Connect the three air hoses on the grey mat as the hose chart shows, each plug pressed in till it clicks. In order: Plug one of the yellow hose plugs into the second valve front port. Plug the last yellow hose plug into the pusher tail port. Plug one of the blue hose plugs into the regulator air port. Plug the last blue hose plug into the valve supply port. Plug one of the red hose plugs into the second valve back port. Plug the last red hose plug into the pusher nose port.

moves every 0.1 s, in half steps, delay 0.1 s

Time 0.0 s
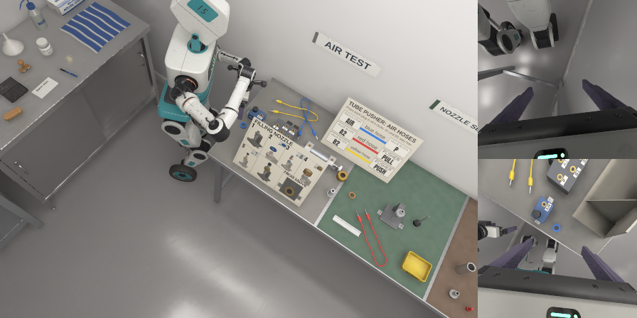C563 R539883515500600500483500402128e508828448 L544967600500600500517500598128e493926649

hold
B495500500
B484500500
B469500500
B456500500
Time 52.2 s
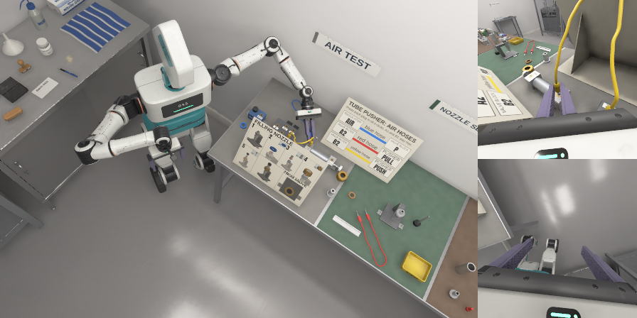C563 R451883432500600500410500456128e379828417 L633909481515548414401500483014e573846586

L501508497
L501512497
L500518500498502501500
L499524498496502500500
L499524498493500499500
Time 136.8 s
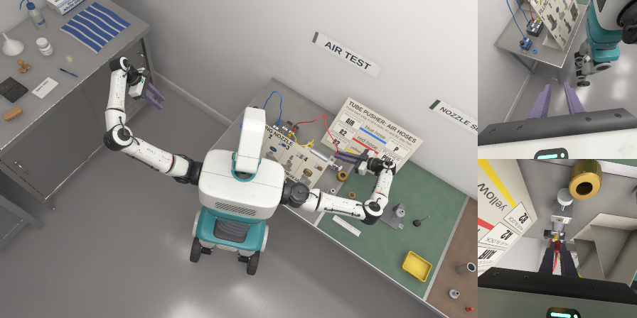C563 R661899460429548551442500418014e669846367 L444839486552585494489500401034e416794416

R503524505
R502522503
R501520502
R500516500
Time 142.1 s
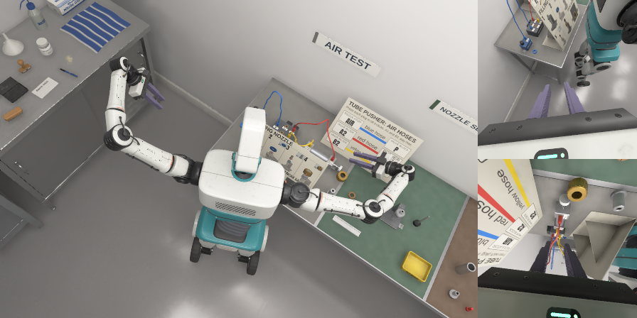C563 R676886451428547551442500419035e669845366 L444839486552585494489499401034e416794416

hold
hold
hold
hold
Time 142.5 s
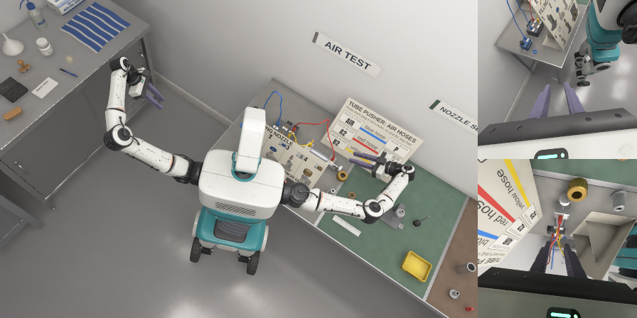C563 R676886451428547551442500419035e669845367 L444839486552585494489499401034e416794416

hold
hold
hold
hold
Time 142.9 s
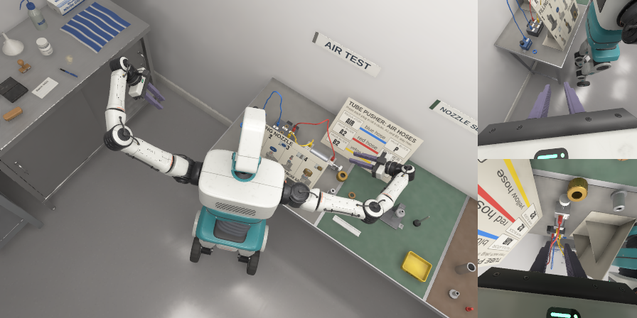C563 R676886451428547551442500419035e669845367 L444839486552585494489499401034e416794416

done
